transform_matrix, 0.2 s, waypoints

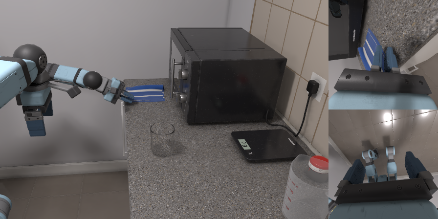R 573 -140 186, 0 0 -100, 0 -100 0, 94. L 825 292 30, 87 0 -50, -49 -21 -85, 10. Camera 788 -878 617, 14 87 -48, 99 -14 3
right matrix: 1.000 -0.001 0.000 0.573 -0.001 -1.000 0.000 -0.140 0.000 0.000 -1.000 0.186; gripper: 0.094
left matrix: 0.104 -0.489 0.866 0.825 -0.978 -0.208 0.000 0.292 0.180 -0.847 -0.500 0.030; gripper: 0.010

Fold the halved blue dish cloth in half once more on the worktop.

left matrix: 0.153 -0.499 0.853 0.825 -0.965 -0.261 0.020 0.280 0.213 -0.827 -0.521 0.039
